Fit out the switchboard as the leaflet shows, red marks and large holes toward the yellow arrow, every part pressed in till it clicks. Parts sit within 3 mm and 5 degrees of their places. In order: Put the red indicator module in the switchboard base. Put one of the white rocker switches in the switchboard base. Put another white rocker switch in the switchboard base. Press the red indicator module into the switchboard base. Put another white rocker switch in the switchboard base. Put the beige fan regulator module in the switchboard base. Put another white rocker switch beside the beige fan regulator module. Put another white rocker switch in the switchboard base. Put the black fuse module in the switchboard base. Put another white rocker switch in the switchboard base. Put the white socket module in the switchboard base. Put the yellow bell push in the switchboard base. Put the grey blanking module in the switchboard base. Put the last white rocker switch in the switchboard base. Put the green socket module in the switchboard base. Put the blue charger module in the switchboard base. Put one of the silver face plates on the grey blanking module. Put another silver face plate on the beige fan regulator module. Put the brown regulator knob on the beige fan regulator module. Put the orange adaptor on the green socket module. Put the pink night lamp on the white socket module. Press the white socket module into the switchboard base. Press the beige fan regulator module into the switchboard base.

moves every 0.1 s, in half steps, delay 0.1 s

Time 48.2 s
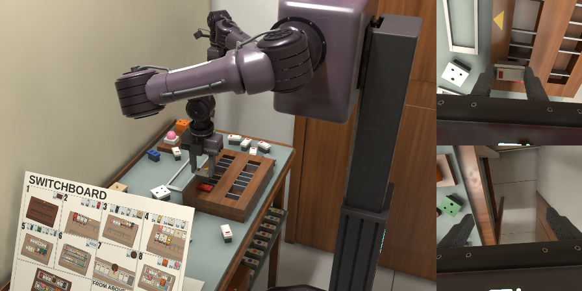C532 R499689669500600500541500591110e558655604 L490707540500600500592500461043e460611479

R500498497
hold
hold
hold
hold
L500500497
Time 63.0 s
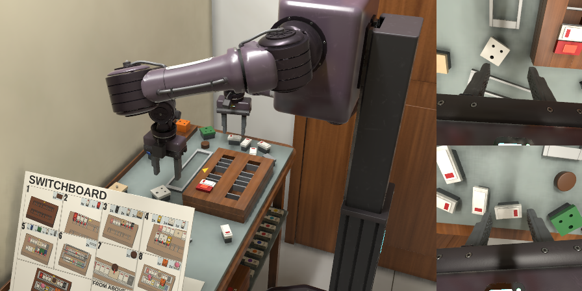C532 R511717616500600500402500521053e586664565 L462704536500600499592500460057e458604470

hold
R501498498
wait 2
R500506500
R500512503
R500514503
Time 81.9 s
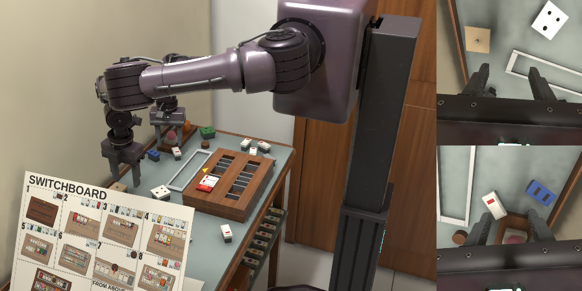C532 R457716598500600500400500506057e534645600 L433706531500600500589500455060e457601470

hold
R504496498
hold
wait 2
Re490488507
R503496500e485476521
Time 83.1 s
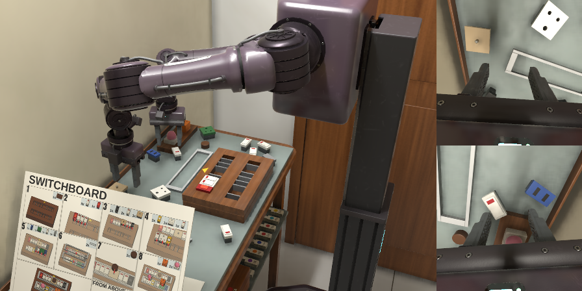C532 R457715597500600500400500506057e531637608 L433706531500600500589500455060e457601470

Re482466519
Re481464516
Re480464515
Re479464512
Re479464509
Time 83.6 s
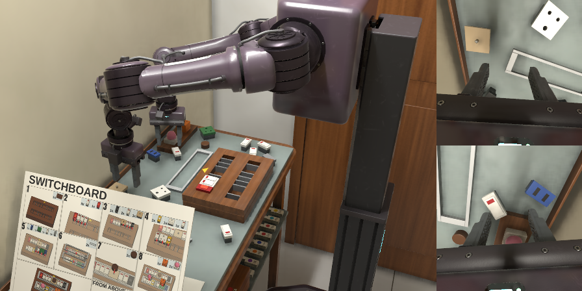C532 R457715597500600500400500506057e528628614 L433706531500600500589500455060e457602470

Re478462506
Re478462504
Re477462501
Re478464499
Re478464496
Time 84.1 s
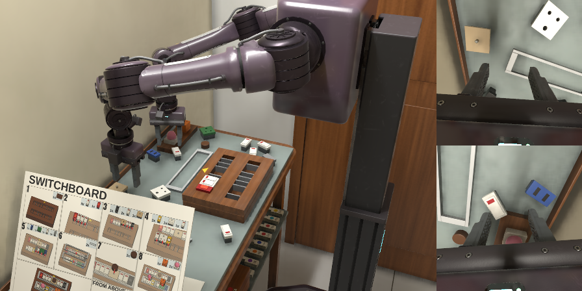C532 R457715598500600500400500506057e523618617 L433706531500600500589500455060e457601470

Re477462494
Re480470493
hold
hold
hold
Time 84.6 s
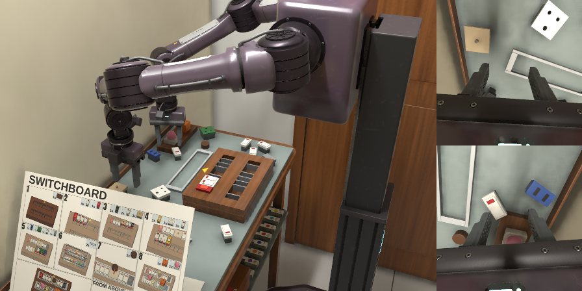C532 R457715597500600500400500506057e521612617 L433706531500600500589500455060e457601470

hold
R508498499500484500500
R511498495500470500500
R511498495500464500500
R511500495500464500500
R511500495500464500500
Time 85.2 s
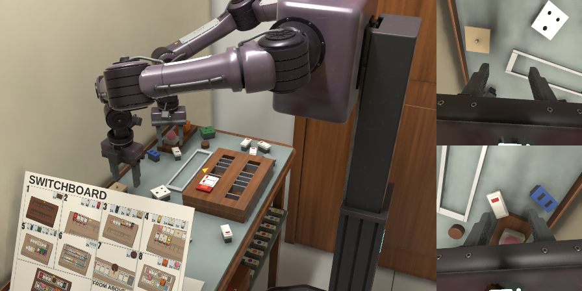C532 R459715597500600500401500484057e521610618 L433706531500600500589500455060e457601470

R509498494500464500500
R511498495500464500500
R511498495500464500500
R511498495500464500500
R509498494500464500500
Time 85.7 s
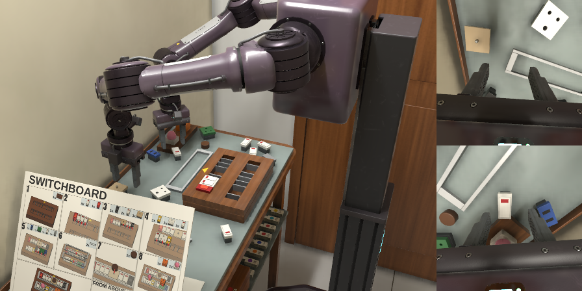C532 R461715595500600500412500452057e521608619 L433706531500600500589500455060e457601470

R507500497500464500500e489488492
R505500496500464500500
R504498498500466500500
R504498501500466500500
R504500501500464500500
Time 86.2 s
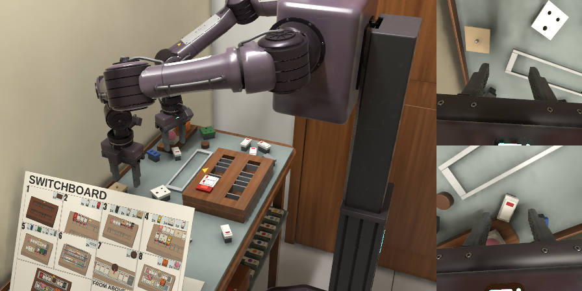C532 R462716595500600500433500425057e520605619 L433706531500600500589500455060e457601470

R504502498500464500500
R504500498500464500500
R506500499500464500500
R504500498500464500500
R504500498500464500500
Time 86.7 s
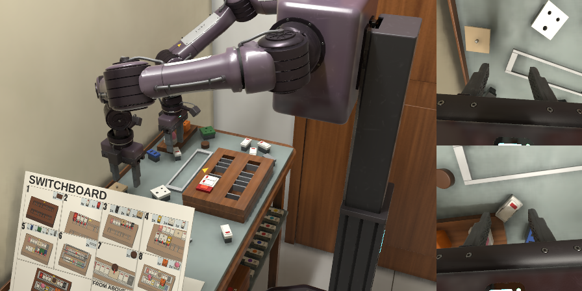C532 R462716595501600500463500407057e518603618 L433706531500600500589500455060e457601470

R504498498500464500500
R503500500499466502500
R503500500499466502500
R506500499500464500500
R504498498500464500500
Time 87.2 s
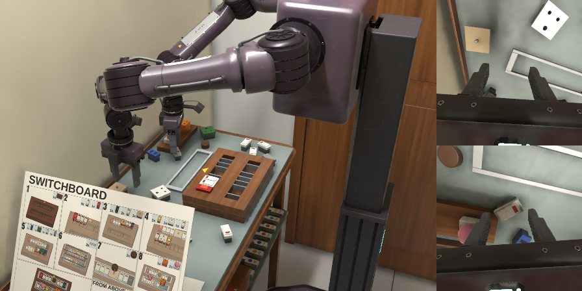C532 R463717595500600500496500400057e517601617 L433706531500600500589500455060e457601470

R506500499500464500500
R504500498500464500500
R504500498500468500500e496506495
R503498500500480500500
hold
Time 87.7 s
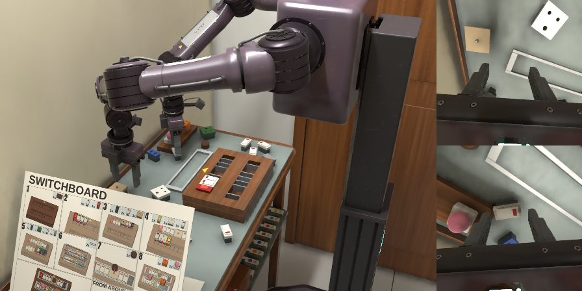C532 R463717594501600500528500404057e517600617 L433706531500600500589500455060e457602470

hold
hold
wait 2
R502508501499498502500
R503516502
R505520503
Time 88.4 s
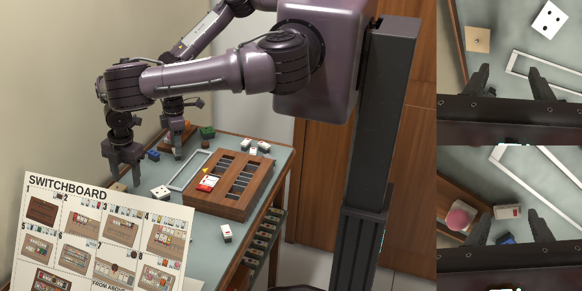C532 R463718594500600499530499405057e517601617 L433706531500600500589500455060e457602470

R503518500
R503510500
R503502500
hold
R503500500502500501460
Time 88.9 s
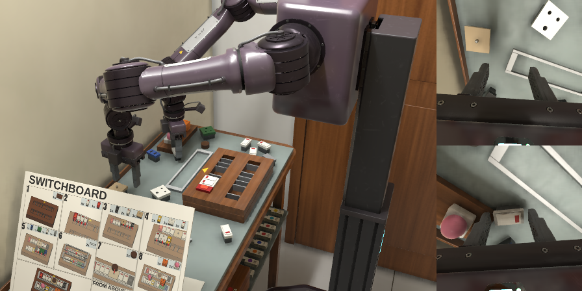C532 R463721595500600499530499405057e517603616 L433706531500600500589500455060e457602470

R503500500502500501460
R503498500500500500460
hold
hold
R503498500500500500460
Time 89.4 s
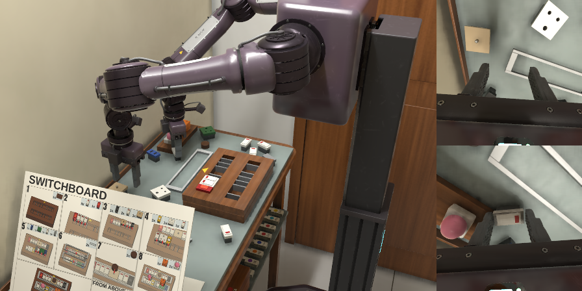C532 R463722595500600500530500405044e517603616 L433706531500600500589500455060e457602470

R503498500500500500490
R503498500500500500490
R503498500500500500490
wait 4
R504480498500504500500
R504462498500510500500
R506460495500516500500
R510468490500520500500
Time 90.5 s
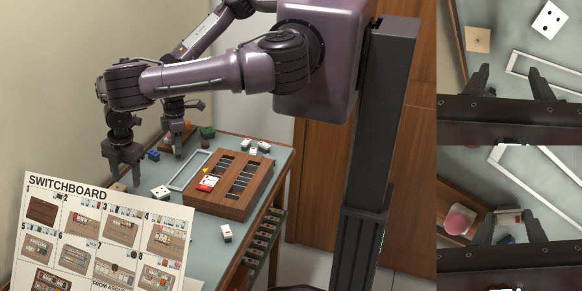C532 R463716594500600500525500403044e518599618 L433706531500600500589500455060e457602470

R513478485500528500500
R514484483500534500500
R516488482500536500500
R514488480500536500500
R515486479500536500500
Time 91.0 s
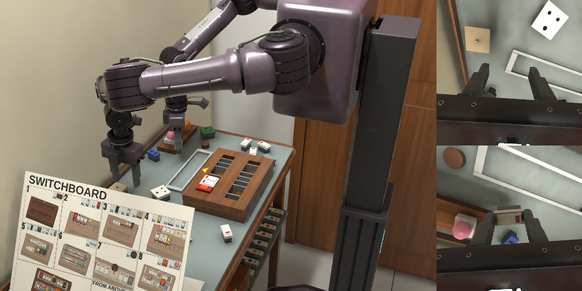C532 R466712590500600500496500400044e520599621 L433706531500600500589500455060e457602470

R516486477500536500500
R518488478500536500500
R517488480500536500500
R516488482500536500500
R515488479500536500500
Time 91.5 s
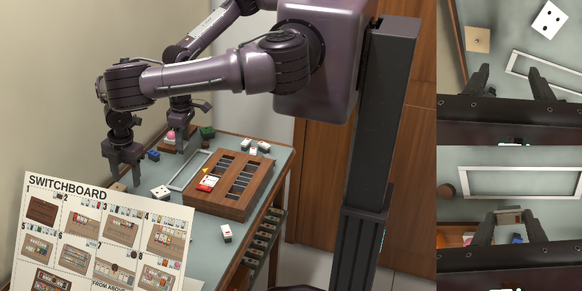C532 R470708584500600500462500407044e522601623 L433706531500600500589500455060e457602470

R514486478500536500500
R515486479500536500500
R517488480500536500500
R517490480500536500500
R519492477500536500500e496506495
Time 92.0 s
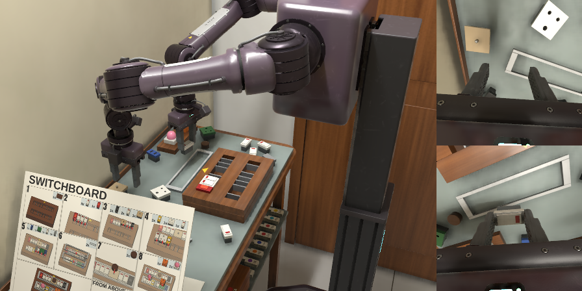C532 R474705579500600500433500426044e523603623 L433706531500600500589500455060e457602470

R520496472500536500500
R521498471500536500500
R521498471500536500500
R521496471500536500500
R523498472498536499500
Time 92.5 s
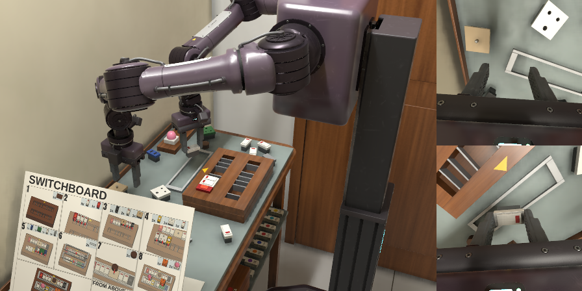C532 R479704571499600500412500453044e523606622 L433706531500600500589500455060e457602470

R520498472498536499500
R521498474500536500500
R523496472500536500500
R521496471500536500500e489498487
R521496471500536500500e486488485
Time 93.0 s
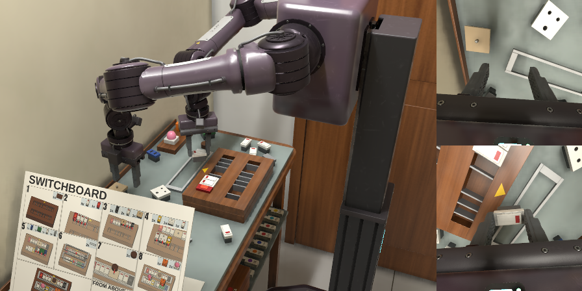C532 R484704563500600499401500486044e522609620 L433706531500600500589500455060e457602470

R521496471500536500500
R524500470500536500500e488500486
R528502468500536500500e484494484
R530500465500536500500
R531500463500536500500e487502481
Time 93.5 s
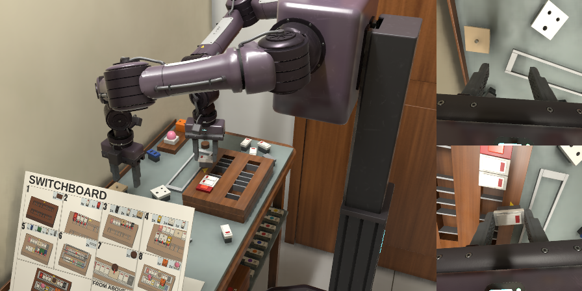C532 R490704555500600500402500521044e519609616 L433705531500600500589500455060e457601470

R528506471500528500500e486498482
R518508481500520500500
R510506493e495500494
R504502498
hold
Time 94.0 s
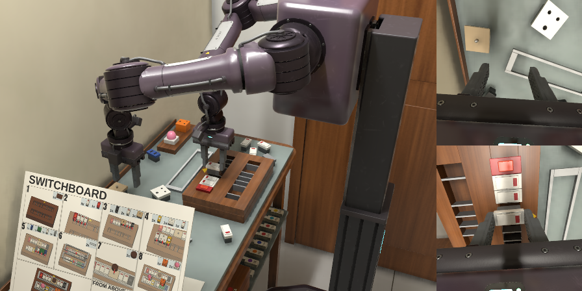C532 R495706549500600500408500539044e516608613 L433706531500600500589500455060e457602470

hold
R503498500500502500500
hold
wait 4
R503500502
hold
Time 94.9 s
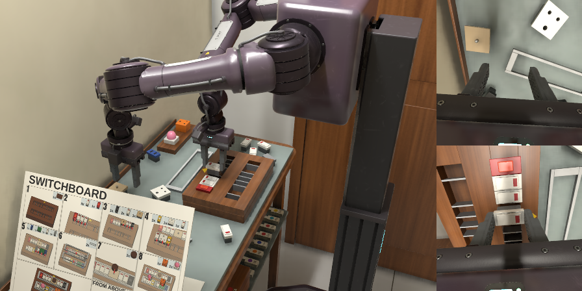C532 R495706549500600500408500540044e517609613 L433706531500600500589500455060e457602470

hold
R502500501
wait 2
R500502500
R500504500500498500500
R501510498
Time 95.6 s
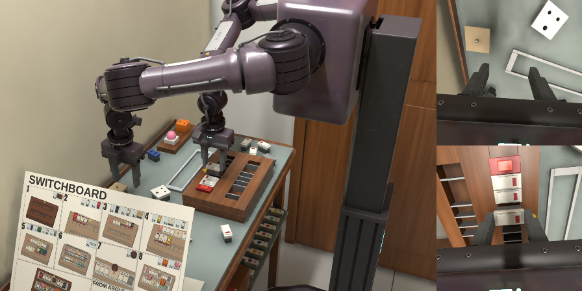C532 R494707550500600500408500540044e517609613 L433706531500600500589500455060e457602470

R503512500
R503508500
hold
hold
hold
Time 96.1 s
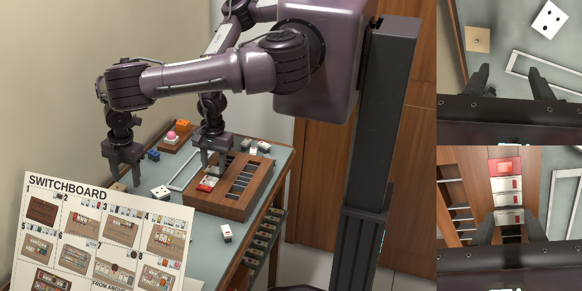C532 R494709549500600500408500539044e517610613 L433706531500600500589500455060e457602470

R504500501
R504502501
R504504501497502500500
R502506501
R502506501500500500500
R502506501
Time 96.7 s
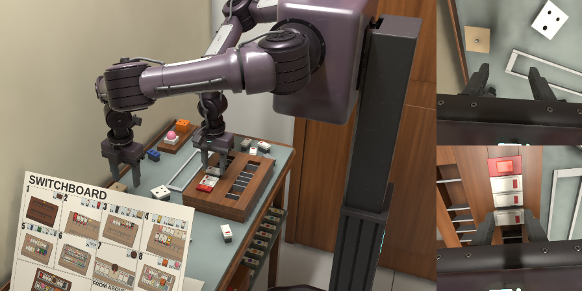C532 R495710550500600499408500540044e517611613 L433706531500600500589500455060e457602470

hold
hold
hold
R504504501
R504510501
R504512501
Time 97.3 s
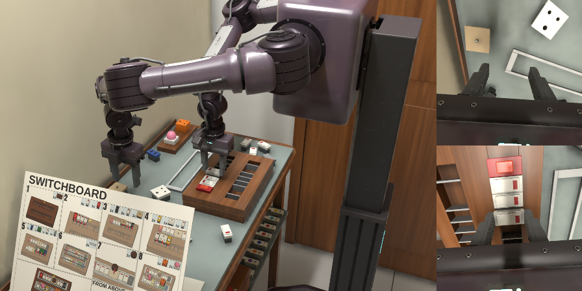C532 R495711549500600499408500540044e517612613 L433706531500600500589500455060e457602470

R504512501
R504512501
R504512501
R504514501
R504514501
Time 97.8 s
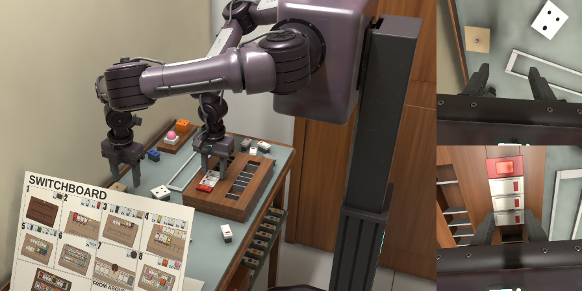C532 R495713549500600499408500540044e517613612 L433706531500600500589500455060e457602470

R503514500
R503514500
R503518500500500500500
R503520500
hold
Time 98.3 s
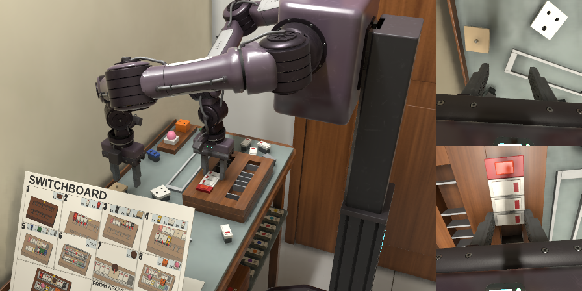C532 R495714549500600500408500540044e517613612 L433705531500600500589500455060e457602470

hold
hold
R503514500
R503508500
R503500500
R503494500
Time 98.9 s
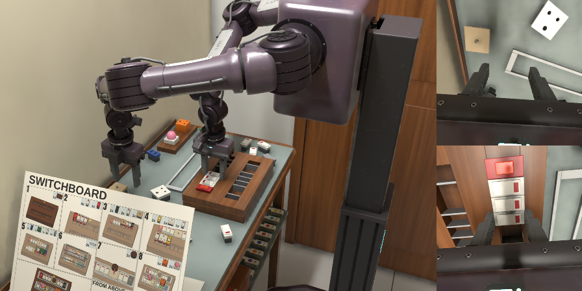C532 R495714549500600500408500540044e517613612 L433706531500600500589500455060e457602470

hold
hold
R503494500
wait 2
R503500500
R503506500
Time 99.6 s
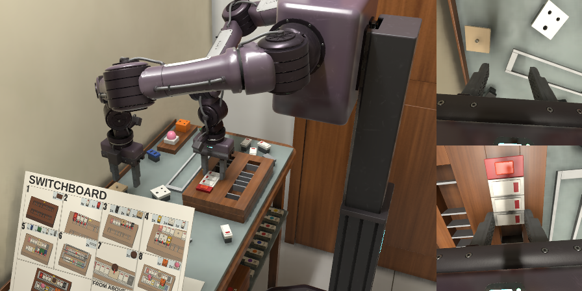C532 R495714549500600500408500540044e517613612 L433705531500600500589500455060e457602470

R502512501
R502518501
R502524501
R502530501
hold
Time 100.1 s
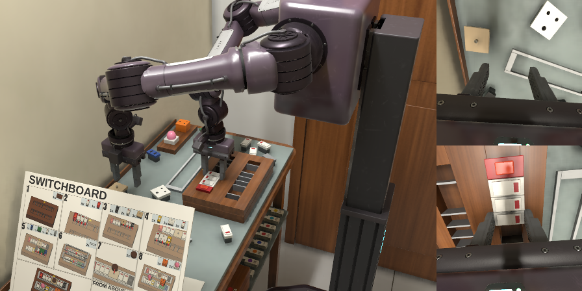C532 R495714549500600500408500540044e517614612 L433705531500600500589500455060e457602470

hold
hold
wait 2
R503516502500500500514 L493502510
R503506502500500500512e498496499 L484506518500502500500
R503504502 L483508524500504500500
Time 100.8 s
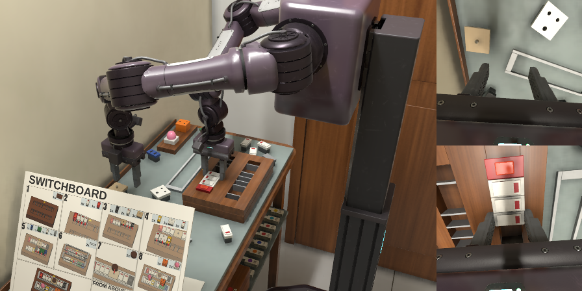C532 R495714549500600500408500539044e517613612 L432706532500600500589500455060e457603473

L485508524
L486508522500502500500
R504498498 L485506521500504500500
R503486500 L484508523
R502474501 L484510523502502501500
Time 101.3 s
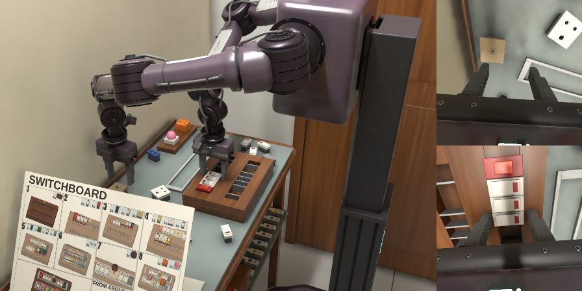C532 R495714549500600500408500540056e517612612 L427709539501600499588499452060e459605483

R502470501 L489512519
R507472505 L492514514500502500500
R525480527500506500500 L496516509
R544490556500512500500 L498518506
R558496571500514500500 L502520504
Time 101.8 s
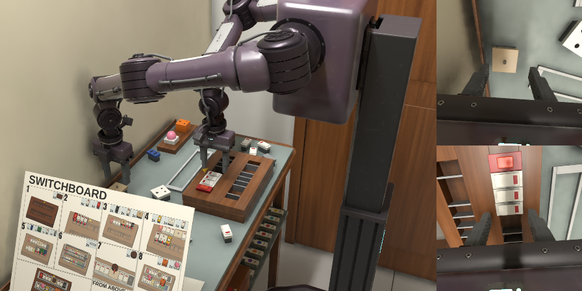C532 R498708554500600500409500542056e522609620 L423713543501600500587499451060e461608490

R561498573500516500500e559486565 L504518505
R558498574500516500500
R555496574500514500500
R556498572501514498500
R556498572501516498500 L502500497
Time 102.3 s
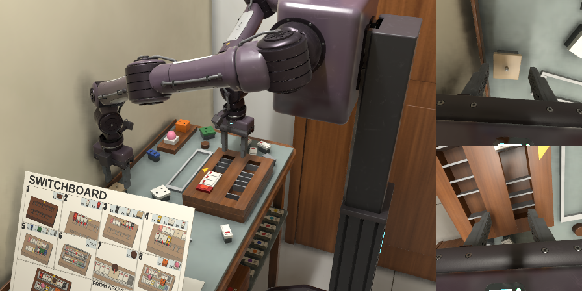C532 R513707574500600500416500555056e542605637 L423716544501600500587499451060e462610492

R555502571500516500500
R556506570500518500500e592480536
R557510568500518500500
R557516565500518500500
R549522555500516500500
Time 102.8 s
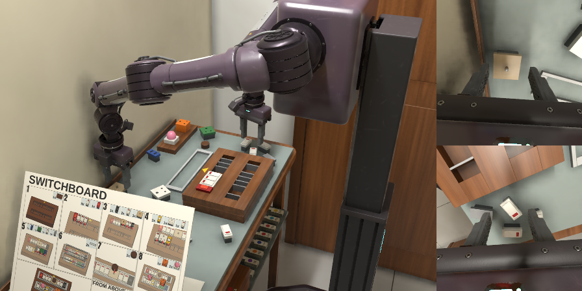C532 R528709594500600500426500568056e569601647 L423717544501600500587499451060e462610492

R538526540502510501500
R525530527503506500500
R514532518
R508520506500500500500
hold
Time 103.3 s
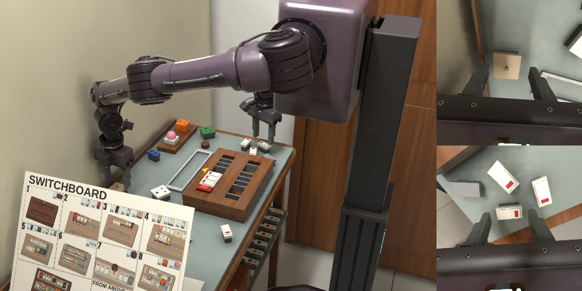C532 R536717603500600500432500573056e577602647 L423717544501600500587499451060e462610492

hold
hold
hold
hold
L502498497
hold
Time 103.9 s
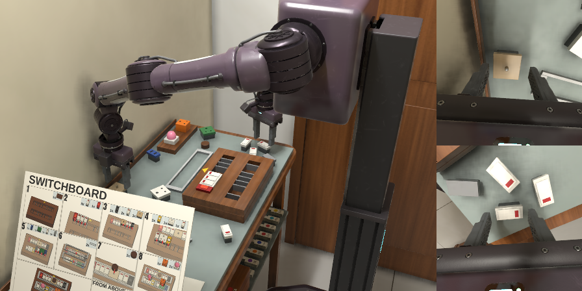C532 R536717603500600500431500573056e578602647 L423717544501600500587499451060e462610492

R499498494
hold
hold
hold
L502506497
L502512497500500503500
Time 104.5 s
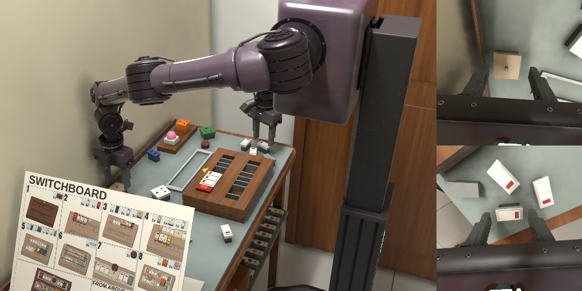C532 R536717603500600500431500573056e577602647 L423717544501600500587499451060e463611492

L502516497
L501514496
L502514497
L502512497
L502508497
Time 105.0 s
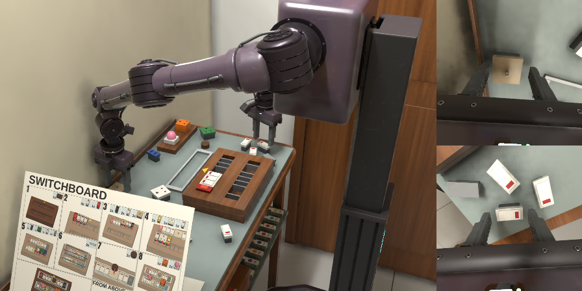C532 R536717603500600500431500573056e577602647 L423721544500600500587500451060e464613494

hold
hold
L502496497500500500460
L502496497500500500460
L502498497502500501460
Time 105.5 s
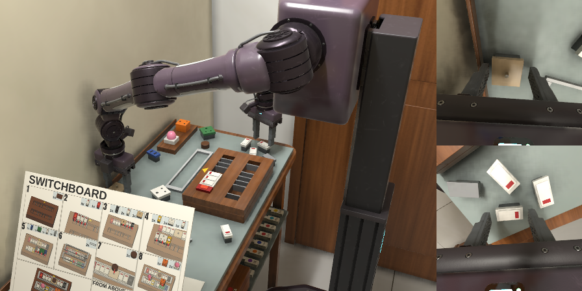C532 R536717603500600500431500573056e577602647 L423722544500600500587500451055e464614494

L502498497502500501460
L503498495500500500460
R500500497 L502498497500500500490
L502498497500500500490
L502498497500500500490
